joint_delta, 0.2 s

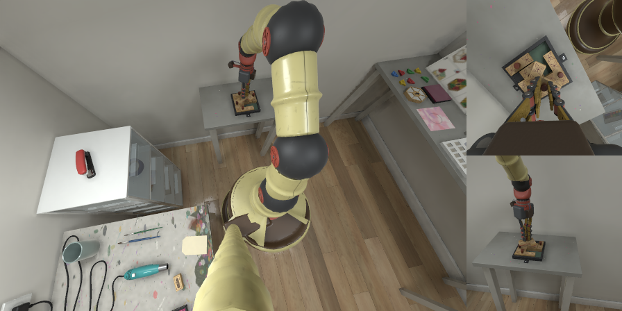R joints 14 14 34 82 0 50 118, 609 -148 101, 0 0 -100, -73 68 0, 13. Torso joints 152. Camera 29 168 817, 33 -14 -93, -39 -92 0

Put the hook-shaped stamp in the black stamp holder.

R523492505511502492634487
